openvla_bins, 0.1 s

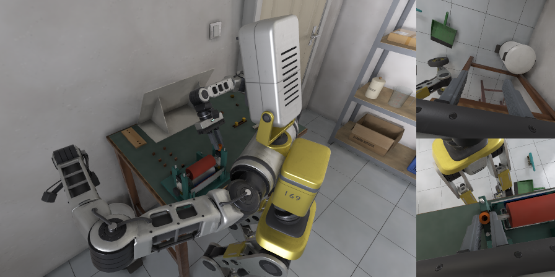R 43 28 954, 37 91 21, -74 42 -53, 16. L -375 211 765, -3 76 65, -68 -49 55, 60. Base. Camera 805, 2 -76 -65

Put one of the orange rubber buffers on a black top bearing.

127 128 128 128 128 128 1 128 128 128 128 128 128 140 128 128 128
